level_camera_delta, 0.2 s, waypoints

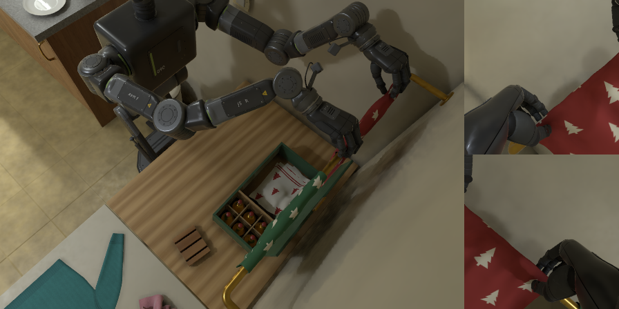R 334 685 347, 43 82 -37, 69 -56 -45, 17, tips 15 31 125, 21 64 127, 3 62 127, -13 59 123, -28 54 109. L 483 681 518, 43 82 -38, -53 57 63, 14, tips 15 -33 125, 21 -63 126, 4 -61 127, -13 -57 123, -28 -54 109. Base. Camera 2052, 6 91 41, 100 -7 0

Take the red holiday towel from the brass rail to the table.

R497498502500500500484t500515496i499487496m500493498r501496499l500500500 L498500502500500501486t500490497i500509497m500506498r500503499l500500500 B500500500
